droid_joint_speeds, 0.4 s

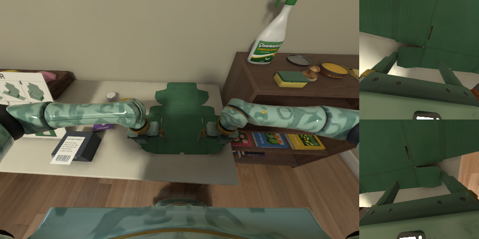R joints 77 46 -93 121 -137 88 52, 389 -142 822, 0 15 -99, -1 -99 -15, 107. L joints 79 42 -95 120 95 -88 -75, 390 120 822, 0 -15 -99, 0 -99 15, 107. Torso joints 288. Base. Head 0 54. Camera 159 0 1314, 58 0 -81, 0 -100 0

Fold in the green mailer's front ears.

[-0.01, 0.11, 0.25, 0.12, 0.35, -0.24, 0.00, 0.14, 0.01, 0.12, 0.23, 0.14, 0.14, 0.26, -0.19, 0.14, 0.002, 0.000, 0.000, 0.000, 0.00, 0.00]
